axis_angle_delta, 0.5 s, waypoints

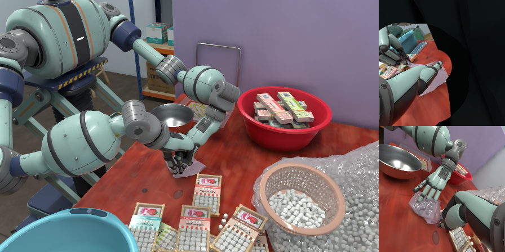R 566 -224 65, 0 -1 -100, 56 83 -1, 0, tips 13 41 125, 16 52 126, 6 45 63, -10 43 56. L 563 -76 -3, -2 8 -100, 40 91 6, 28, tips 55 -104 75, 26 -141 100, 4 -154 102, -18 -145 97. Camera 816 -736 575, -32 77 -55, 92 39 0

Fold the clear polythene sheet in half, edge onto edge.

right position: -0.3 -1.0 -0.2; rotation: -0.02 0.08 -1.00 1.0; thumb: 0.2 1.3 -0.4; index: 0.2 -1.2 -0.4; middle: 0.0 0.0 0.0; ring: 0.0 0.0 0.0
left position: 0.0 0.1 -0.4; rotation: 0.98 -0.18 -0.01 1.5; gripper: 2.5; thumb: 0.1 0.1 0.0; index: 0.0 -0.2 -0.3; middle: 0.0 0.6 0.6; ring: 0.0 0.1 0.1
